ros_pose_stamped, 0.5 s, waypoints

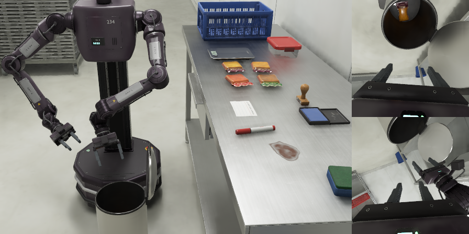R 379 -159 581, 74 65 -18, -56 74 38, 45. L 462 20 538, 60 28 -75, -20 96 19, 95. Camera 1960 222 1525, -89 6 -46, 6 100 0
right_pose: {position: {x: 0.3788, y: -0.1590, z: 0.5814}, orientation: {x: -0.124, y: 0.758, z: 0.339, w: 0.542}}
right_gripper: {position: 0.0448}
left_pose: {position: {x: 0.4622, y: 0.0197, z: 0.5381}, orientation: {x: -0.064, y: 0.933, z: 0.126, w: 0.331}}
left_gripper: {position: 0.0951}

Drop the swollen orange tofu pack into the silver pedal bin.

finished: true
